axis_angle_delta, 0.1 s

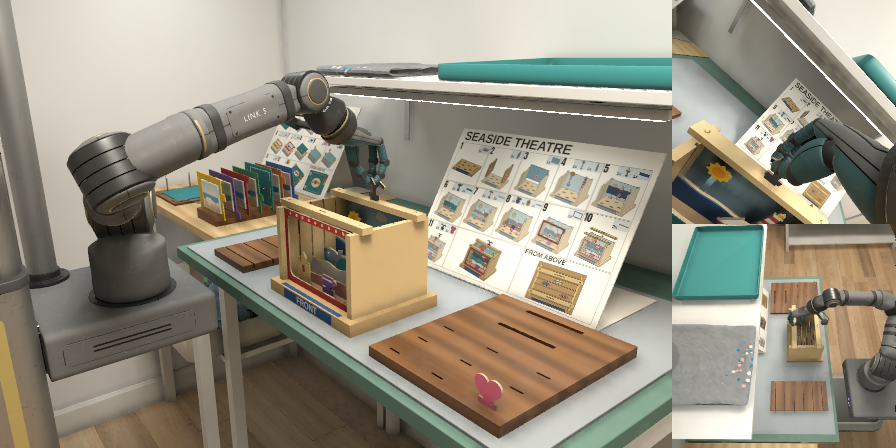R 439 -202 216, 20 7 -98, 98 -5 20, 0, tips 13 36 103, 19 46 106, 4 48 105. Base. Camera -195 -1004 445, 55 78 -29, 82 -58 -2

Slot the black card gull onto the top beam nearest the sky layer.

position: -0.1 0.3 -0.6; rotation: -1.00 0.03 0.00 3.6; thumb: 0.0 1.0 -0.4; index: -0.1 -0.6 -0.2; middle: 0.0 -0.4 -0.2
